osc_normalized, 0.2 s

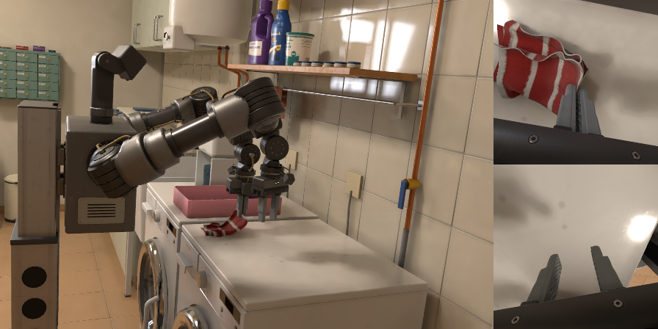R 514 -178 974, 0 0 -100, -90 -43 -1, 40. L 516 44 916, -1 0 -100, 100 -3 -1, 3. Base. Camera -46 -1429 1375, 35 92 -18, 94 -34 8

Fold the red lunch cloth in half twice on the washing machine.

[0.000, 0.000, 0.000, 0.000, 0.000, 0.000, 0.27, -0.004, 0.000, 0.003, 0.003, -0.008, 0.002, 0.95, 0.000, 0.000, 0.000]
